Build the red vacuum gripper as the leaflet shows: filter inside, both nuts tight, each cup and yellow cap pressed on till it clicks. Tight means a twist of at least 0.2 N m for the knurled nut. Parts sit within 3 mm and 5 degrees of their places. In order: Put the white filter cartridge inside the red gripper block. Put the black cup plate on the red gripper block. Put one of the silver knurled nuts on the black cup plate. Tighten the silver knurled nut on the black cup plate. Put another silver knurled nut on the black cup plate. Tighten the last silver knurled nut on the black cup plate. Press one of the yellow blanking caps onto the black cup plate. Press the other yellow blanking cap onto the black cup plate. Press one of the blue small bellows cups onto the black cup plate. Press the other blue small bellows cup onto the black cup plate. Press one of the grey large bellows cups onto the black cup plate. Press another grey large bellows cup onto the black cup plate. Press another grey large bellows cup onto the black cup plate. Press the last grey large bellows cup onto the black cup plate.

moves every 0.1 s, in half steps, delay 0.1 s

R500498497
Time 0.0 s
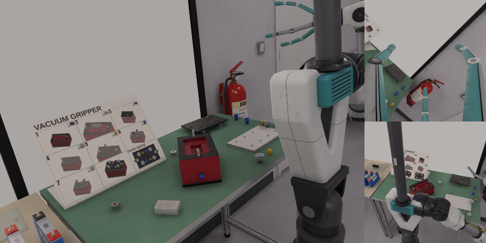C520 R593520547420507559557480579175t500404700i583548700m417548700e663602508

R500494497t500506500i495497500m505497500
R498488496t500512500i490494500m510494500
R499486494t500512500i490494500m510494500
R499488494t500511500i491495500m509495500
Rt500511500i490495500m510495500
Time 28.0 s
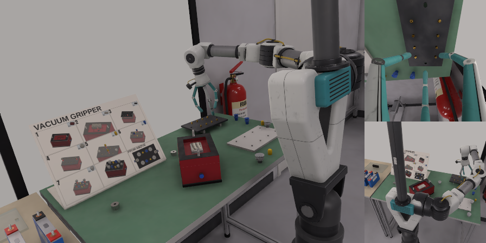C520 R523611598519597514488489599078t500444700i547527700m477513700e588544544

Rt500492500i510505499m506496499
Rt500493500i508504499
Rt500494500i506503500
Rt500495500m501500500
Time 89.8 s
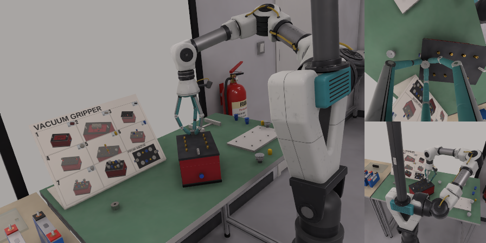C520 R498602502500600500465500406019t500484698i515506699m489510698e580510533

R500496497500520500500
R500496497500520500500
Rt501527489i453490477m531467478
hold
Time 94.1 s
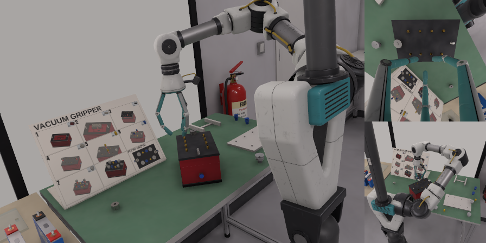C520 R486592480500600500455500411045t500471699i525514699m475514699e569505508

hold
hold
hold
hold
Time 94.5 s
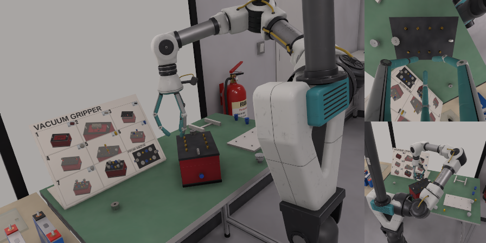C520 R484592479500600500455500411045t500471699i525514699m475514699e567505507

hold
hold
R498498496t500499500i501501500m499501500
R488504486502498504500t500493500i506504500m494503500
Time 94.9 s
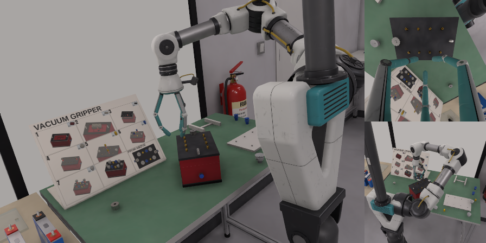C520 R485592479500600500455500411045t500471699i525514699m475514699e568505508

R477512474504496508500t500492500i507504500m493504500
R466518462509490518500t500494500
R458522456513482526500
R459522455513476531500
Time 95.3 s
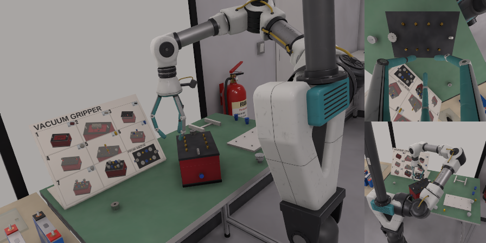C520 R480594476494600503458500409060t500463699i532518699m468518699e565504506

R459522455515472533500
R458524453515468530500
R453526450514466527500
R446528446512462517500
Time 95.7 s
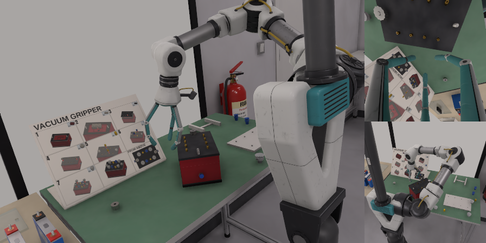C520 R472598469476597509473502404061t500463699i532518699m468518699e562504505

R440532444510458510500
R434534442510456503500e431522478
R431534439512454502500
R432534438512454502500
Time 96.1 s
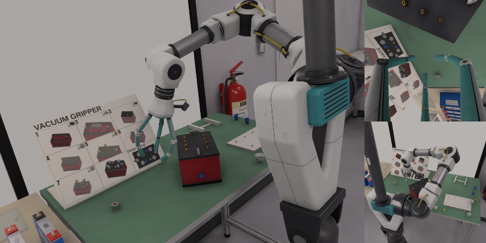C520 R461603461469595508496507400061t500463699i532518699m468518699e551507502

R432534438512454502500
R432534441510456500500
R431534439510456500500
R431534439508454499500
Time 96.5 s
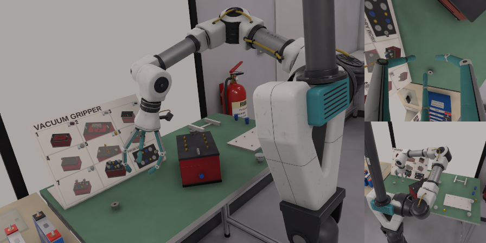C520 R450609451467594506522513403061t500463699i532518699m468518699e539513497

R432534441510456498500
R435532443508462496500
R440528447507468498500
R448524453506478499500
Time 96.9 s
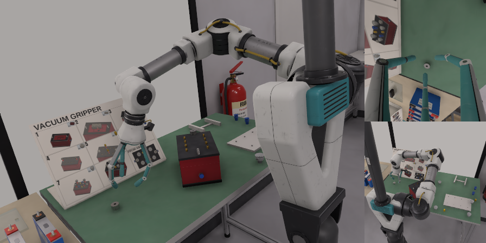C520 R438615442469595503545517412061t500463699i532518699m468518699e528520490

R458520463503488500500
R473512476503494500500
hold
hold
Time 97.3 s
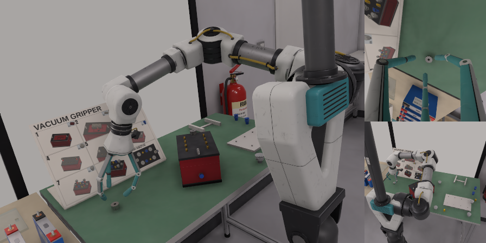C520 R432618436469595502551518416061t500463699i532518699m468518699e522523486

hold
hold
R497510497498500486500t500505500i495498500m504498500
R493522497498502470500t500510500i491495500m508495500
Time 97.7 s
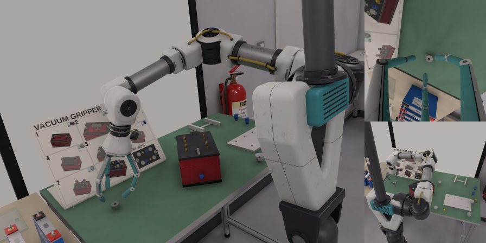C520 R432619436471596502552518416059t500464699i531518699m469518699e522524485

R491534495497502459500t500508498i490494498m510494498
R489538494498500458500t500501500i499500500m500500501
R492536494498500465500t500501501i499500501m501500501
R495530493498500473500t500511498i487492497m513493497
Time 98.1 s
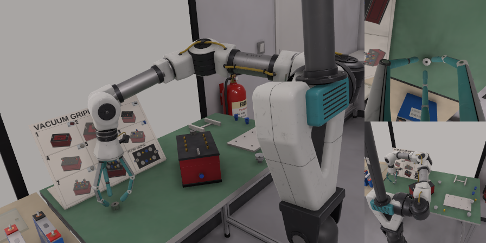C520 R431625436493600500554504416046t500471699i525515699m474515700e513533477

R499522494t500501500i499499500m502499500
R500516497t500498501i503501501m498501501
Ri507504502
hold
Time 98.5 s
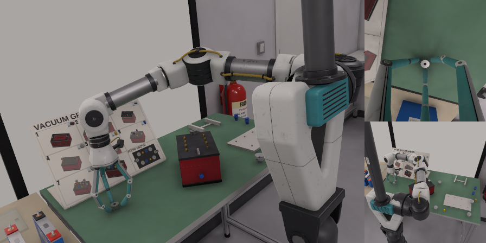C520 R432628436500600500554500416039t500473699i522513699m478513699e511537474

R501500498
hold
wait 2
Rt500505500i496498500m504497500
hold
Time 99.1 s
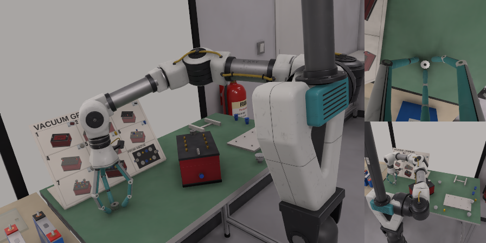C520 R432629436500600500554500416040t500473700i523513699m477513700e511537474

Rt500505500i496498500m505497500
Rt500505500i496498500m505498500
Rt500505500i496498500m505498500
Rt500505500i496498500m505497500
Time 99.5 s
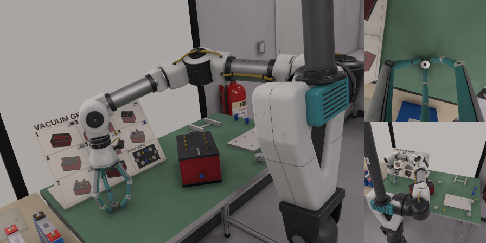C520 R432629436500600500554500416026t500481700i518510699m484509700e511537474

Rt500506500i496498500m504497500
Rt500500499i500499500m500499500
Rt500505498i495497498m506496497
Rt500509497i489494496m512493495
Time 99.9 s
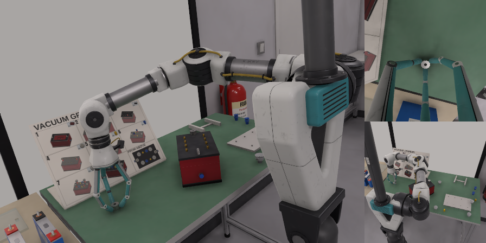C520 R432629436500600500554500416022t500483699i516509700m485509700e511537474

Rt500512496i485492494m515491494
Ri486492495
R501490498t500509497i488493496m512492496
R501474498t500507498i491494497m510493496
